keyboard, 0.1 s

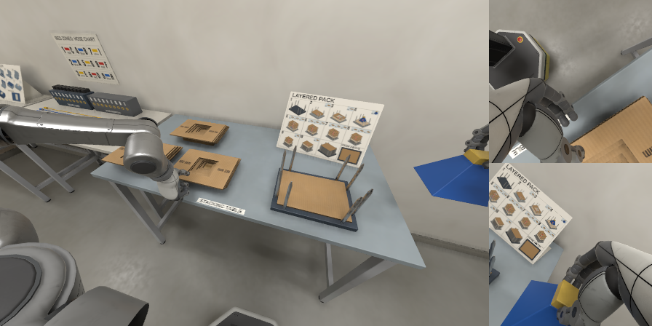R 564 242 301, 4 99 10, 30 -11 95, 32, tips 14 25 134, 26 74 135, 7 74 136, -11 46 60. L -217 443 400, 24 58 78, 17 -82 55, 38, tips 14 -23 134, 26 -78 135, 7 -78 135, -11 -43 71. Base. Head 14 41. Camera 552, 0 66 75, 100 0 0

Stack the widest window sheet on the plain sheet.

R> x15 L> a23 w6 x1
